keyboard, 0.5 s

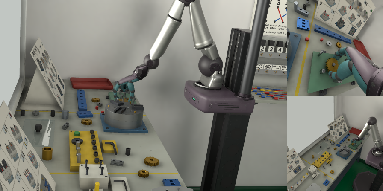R -33 585 1787, 0 100 -1, -96 0 28, 52, tips 15 15 124, 24 83 125, 6 83 125, -10 41 63, -21 39 57. Base. Camera 631, 3 30 95, 99 -11 0

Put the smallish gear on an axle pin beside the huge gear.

> r22 s1 z13 index 0 1 0
